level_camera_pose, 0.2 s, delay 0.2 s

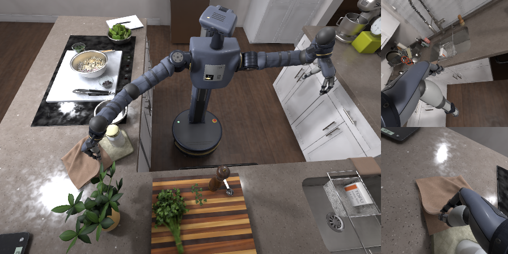R -403 894 355, 23 93 -28, -97 23 -6, 0, tips 15 39 125, 16 53 126, 6 45 63, -10 43 56, -22 42 51. L 664 620 666, 0 100 0, -50 0 87, 96, tips 15 12 123, 21 -106 124, 4 -106 125, -13 -107 122, -28 -104 102. Camera 965, 6 85 53, 100 -7 0
R399723339523593472403523494000t500500500i500500500m500500500r500500500l500500500 L666655416500600500450500587096t500500500i500500500m500500500r500500500l500500500

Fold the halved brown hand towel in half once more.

R406730338527593476404526492000t503525489i505476489
